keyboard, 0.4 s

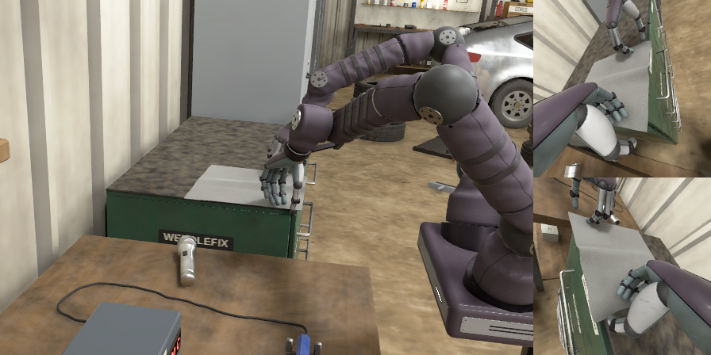R 111 498 1558, 5 100 2, -81 5 -58, 40, tips 15 14 140, 21 69 140, 4 69 141, -13 70 136, -27 73 121. L 87 497 1289, 3 100 -4, 46 -5 -89, 40, tips 15 -15 140, 21 -70 141, 4 -70 140, -12 -71 136, -28 -72 120. Camera 1482, 2 32 95, 100 -7 0

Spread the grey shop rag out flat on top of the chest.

R> d10 f2 w1 index 0 1 0 L> d7 f2 s4
